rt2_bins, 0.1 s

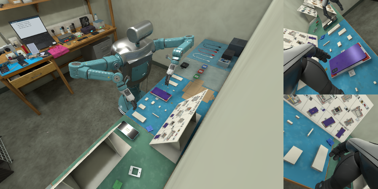R 473 -325 96, 0 0 -100, 100 0 0, 75, tips 15 2 124, 21 91 125, 4 92 125. L 479 63 122, 0 0 -100, -42 91 -1, 96, tips 15 12 123, 21 -106 124, 4 -107 125. Base. Camera 999 -622 846, -54 41 -73, 63 78 -2

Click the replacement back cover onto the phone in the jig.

0 128 128 128 128 128 128 57 128 128 128 128 128 128 128 128 128 126 139 129 128 127 134 0 128 128 128 128 128 128 128 128 128 128 128 128
